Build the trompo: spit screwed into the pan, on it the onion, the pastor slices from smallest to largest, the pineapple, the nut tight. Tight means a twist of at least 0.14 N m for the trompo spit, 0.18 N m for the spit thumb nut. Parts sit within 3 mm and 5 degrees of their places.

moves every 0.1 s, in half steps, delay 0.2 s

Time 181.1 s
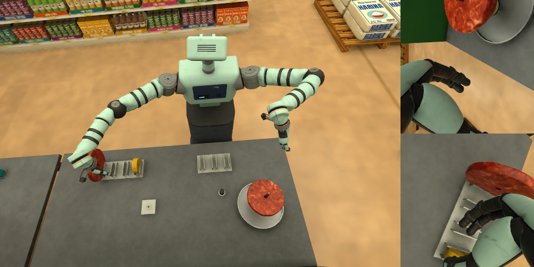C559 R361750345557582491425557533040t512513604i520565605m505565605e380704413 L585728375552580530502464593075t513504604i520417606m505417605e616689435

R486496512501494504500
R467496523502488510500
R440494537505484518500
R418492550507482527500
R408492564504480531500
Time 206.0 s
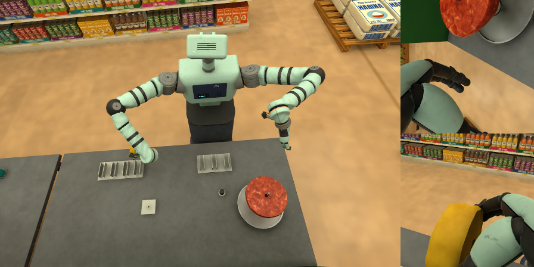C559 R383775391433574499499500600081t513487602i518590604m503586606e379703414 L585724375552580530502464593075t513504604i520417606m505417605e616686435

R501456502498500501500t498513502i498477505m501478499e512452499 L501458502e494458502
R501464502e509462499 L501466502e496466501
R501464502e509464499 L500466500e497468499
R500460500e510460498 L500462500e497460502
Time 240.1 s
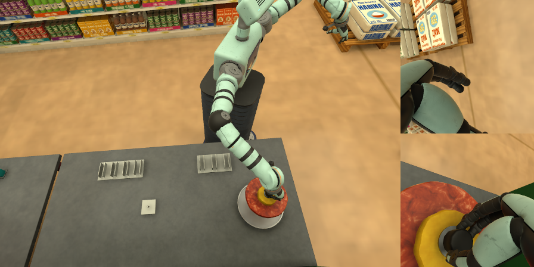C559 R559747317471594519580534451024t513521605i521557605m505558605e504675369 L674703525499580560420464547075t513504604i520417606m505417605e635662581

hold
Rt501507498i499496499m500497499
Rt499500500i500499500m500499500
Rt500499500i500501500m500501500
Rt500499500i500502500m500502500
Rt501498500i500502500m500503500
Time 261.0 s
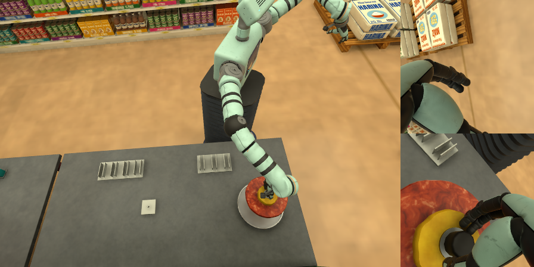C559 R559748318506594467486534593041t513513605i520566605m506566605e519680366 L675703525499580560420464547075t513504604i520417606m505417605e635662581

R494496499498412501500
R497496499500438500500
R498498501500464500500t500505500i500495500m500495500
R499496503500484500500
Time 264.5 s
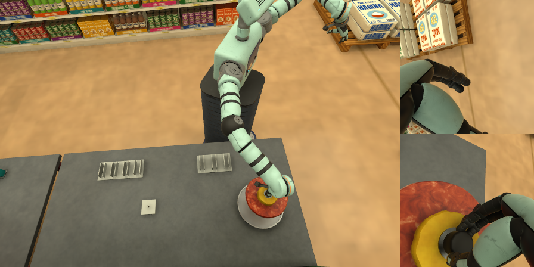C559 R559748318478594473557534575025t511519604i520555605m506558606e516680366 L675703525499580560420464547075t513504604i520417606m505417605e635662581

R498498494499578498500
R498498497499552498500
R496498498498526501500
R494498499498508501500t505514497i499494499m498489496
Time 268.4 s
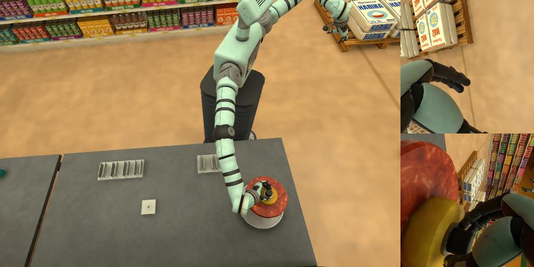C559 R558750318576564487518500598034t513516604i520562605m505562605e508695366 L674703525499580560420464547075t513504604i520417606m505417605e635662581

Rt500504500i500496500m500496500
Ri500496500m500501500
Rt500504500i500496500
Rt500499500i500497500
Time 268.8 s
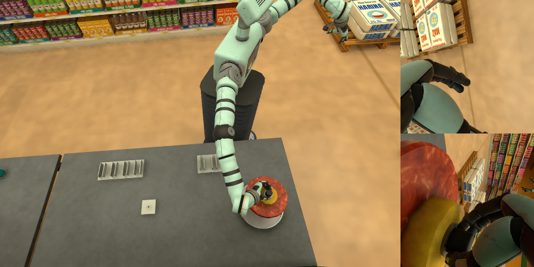C559 R558750318575564487518500598026t513520604i520559605m505559605e508695366 L674703525499580560420464547075t513504604i520417606m505417605e635662581

Rt501515496i499493498m500492498
Rt503530488i498485495m499484494
Rt505540479i497478491m499479491
Rt504536482i498480492m499483492
Rt503530487i499482494m500486494
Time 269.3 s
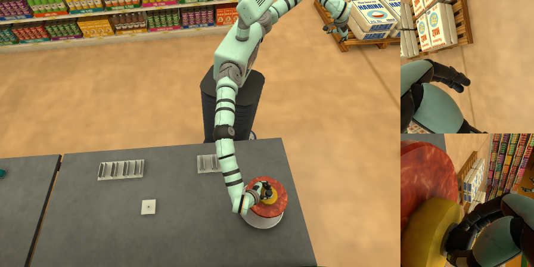C559 R558750318575564487518500598023t513522604i520558605m505557604e509695366 L674703525499580560420464547075t513504604i520417606m505417605e635662581

R499496503497508499500t503528489i499483495m500487495
R498496504497518499500t503531486i498480493m500485494
R499498506500530500500t504535483i497478492m499483493
R499498506500542500500t504538479i497477491m499481491
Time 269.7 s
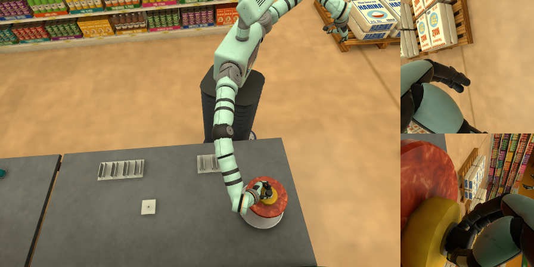C559 R558749318575564483522500598022t513523604i520558605m505557605e507693366 L674703525499580560420464547075t513504604i520417606m505417605e635662581

R500496507500548500500
R502496506500550500500
R502496506497550499500
R503496505497550499500
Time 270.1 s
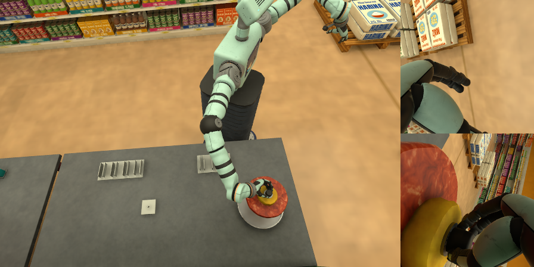C559 R558750318566565461551499586022t513523604i520558605m504557605e496683370 L674702525499580560420464547075t513504604i520417606m505417605e635662581

R503496505500550500500
R504496502500550500500t505536482i497478492m501483493
R504496502498550501500t504530487i497482494m501487495
R503496501497550499500t504532485i497481493m500486494
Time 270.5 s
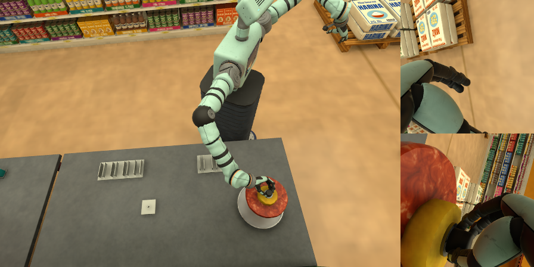C559 R559750318547564440579499561022t512523604i521558605m504556604e489674374 L674703525499580560420464547075t513504604i519417606m505417605e635662580

R502496499498542501500t504532486i496482494
R502496499499534503500t505534485
R501496497498532501500t506534484
R498496497498528501500t508539481i497480493m499485494
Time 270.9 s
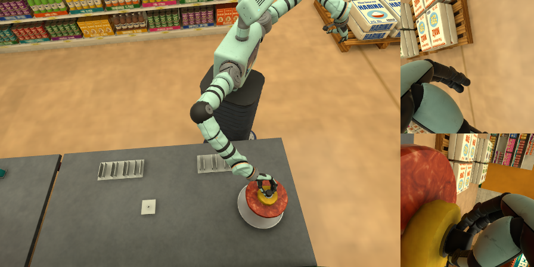C559 R559749319525564428595499532023t511521605i521557605m506556604e486670376 L675703525499580560420464547075t513504604i520417606m505417605e635662580

R498496497498524501500t510542477i497479492m499484494
R497496495498518501500i497478492
hold
R494498495t508542477m498484493
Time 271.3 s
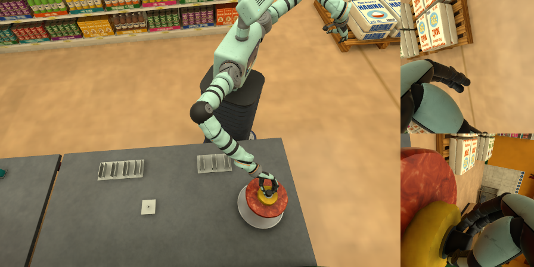C559 R559749319512565425599500515023t511520605i521557605m506556604e487670376 L674703525499580560420464547075t513504604i520417606m505417605e635662580

hold
Rt507538482i496482494m499486495
Rt503517495i498492498m500494498
Rt500499500i500501500m501500500
Rt500499500m500501500
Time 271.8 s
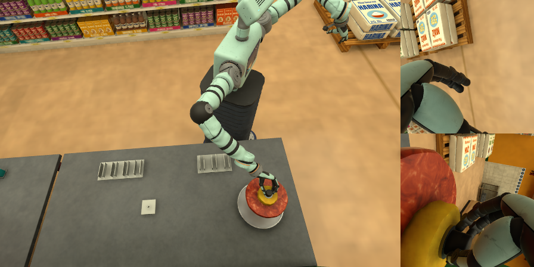C559 R559749319511565425599500514023t512520605i522556605m506555604e487670376 L674703525499580560420464547075t513504604i520417606m505417605e635662580

Rt500499500i501502500m500501500
Rt500499500i500503500m500502500
Rt500496499i500505500m500504500
Rt500491499i500512500m499511500
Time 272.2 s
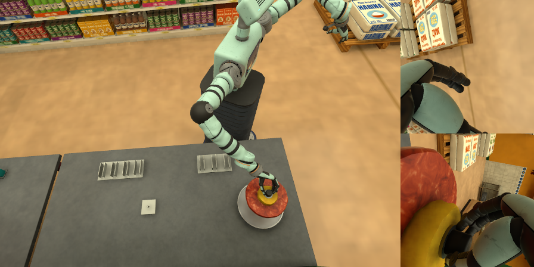C559 R559749319510565424599500513027t512518605i522558605m507558604e487670376 L675703525499580560420464547075t513504604i520417606m505417605e635662581

Rt501490499i500517500m499516500
Rt501494500i499516500m499510501
Ri498504500m499502500
Ri498496500m500497500
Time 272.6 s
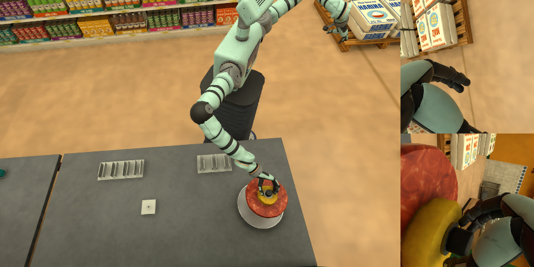C559 R559750318509564424599500512045t512511604i522569605m506568605e487670376 L674703525499580560420464547075t513504604i520417606m505417605e635662581

Ri499494500
R497492507i500496500
R496488512
R496480522
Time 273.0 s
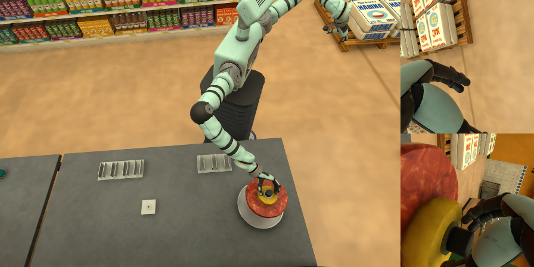C559 R559750318509564424599500512050t513508604i520572605m506570605e487670376 L674703525499580560420464547075t513504604i520417606m505417605e635662581

R496470532
R501462533498498497500
R507456527495496496500
R523450508489490495500
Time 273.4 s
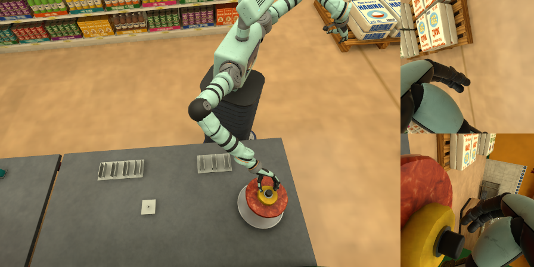C559 R558746323509564424599500512049t513508604i520570605m506570605e484666379 L674703525499580560420464547075t513504604i520417606m505417605e635662581

R541446489484486491500
R552442476480482489500
R556442471480480489500
R554442470480480489500
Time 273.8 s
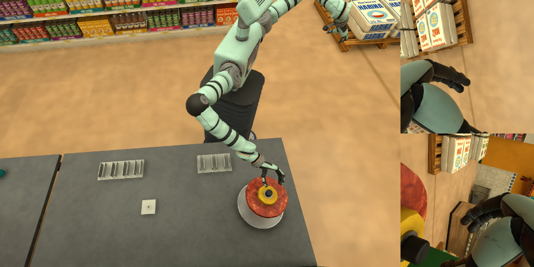C559 R564735324517558420598497519049t513508604i520570605m506570605e483664381 L674703525499580560420464547075t513504604i520417606m505417605e635662581

R549444473480482489500
R538456481484486491500
R524470488489492495500
R511482495493496497500
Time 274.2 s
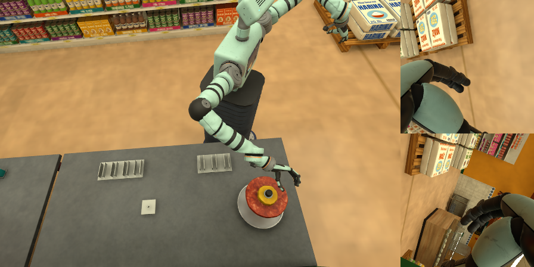C559 R576723317533544416594494534049t513508604i520570605m506570605e486667378 L675703525499580560420464547075t513504604i520417606m505417605e635662581

hold
hold
hold
hold
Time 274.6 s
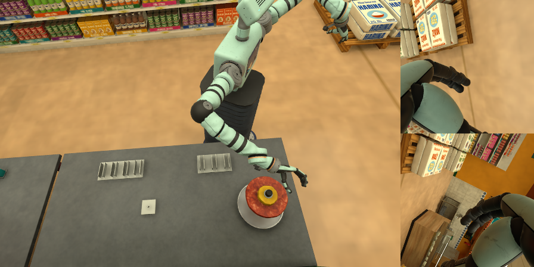C559 R580719315537539416592494538049t513508604i520570605m506570605e487668377 L674703525499580560420464547075t513504604i520417606m505417605e635662581

hold
hold
hold
hold
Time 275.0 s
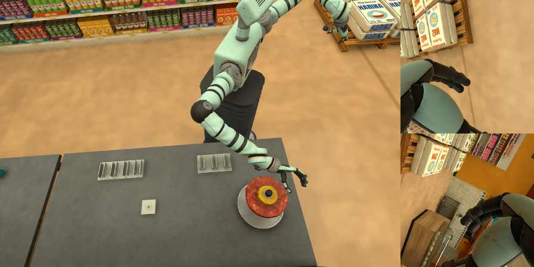C559 R580719315537539416592494538049t513508604i520570605m506570605e487668377 L674703525499580560420464547075t513504604i520417606m505417605e635662581

hold
hold
hold
hold
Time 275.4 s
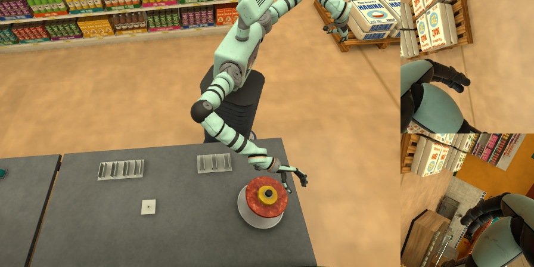C559 R580719315537539416592494538049t513508604i520570605m506570605e487668377 L674703525499580560420464547075t513504604i520417606m505417605e635662581

done
